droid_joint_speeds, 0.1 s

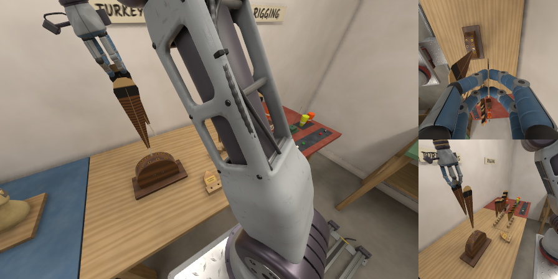R joints -20 26 60 -10 98 25, 833 158 470, 0 -18 -98, 100 -10 2, 0, tips 18 -5 146, 18 6 145, -18 6 146, -18 -5 146. Torso joints 430. Base. Camera 276 147 590, 65 -38 -65, -51 -86 0

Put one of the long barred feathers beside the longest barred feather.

[-0.36, 0.21, -0.31, -0.19, 0.18, 0.12, 1.00, 0.000, 0.000, 0.000, 0.000, 0.000, 0.000, 0.000, 0.000, 0.000, 0.000, 0.000, 0.000, 0.000, 0.000, 0.000, 0.00]
